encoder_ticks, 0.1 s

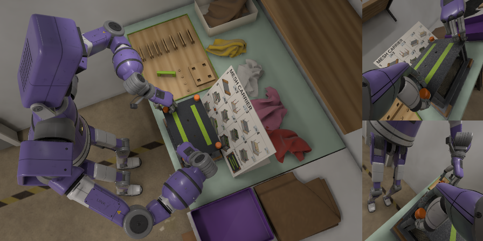R joints 76 39 -71 82 105 -83 -86, 434 -121 189, 1 0 -100, -55 84 0, 27, tips 15 26 124, 24 68 126, 7 68 125, -10 40 65. L joints 47 49 -61 136 20 -83 61, 363 109 189, -1 0 -100, -98 19 0, 28, tips 15 -25 124, 24 -68 125, 6 -68 126, -10 -41 66. Torso joints 505. Base. Camera 454 -413 1414, -2 35 -94, 100 -8 -5
2918,2487,1237,2980,3242,1104,1064,27,15,26,124,24,68,126,7,68,125,-10,40,65,2584,2609,1356,3600,2276,1102,2746,28,15,-25,124,24,-68,125,6,-68,126,-10,-41,66,505,0,0,2048

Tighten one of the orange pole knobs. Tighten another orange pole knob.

2973,2396,1188,2878,3240,946,831,23,14,30,124,24,64,126,7,65,125,-10,41,66,2562,2481,1363,3589,2149,843,2936,24,15,-29,124,24,-64,125,6,-63,126,-10,-41,66,504,0,0,2048
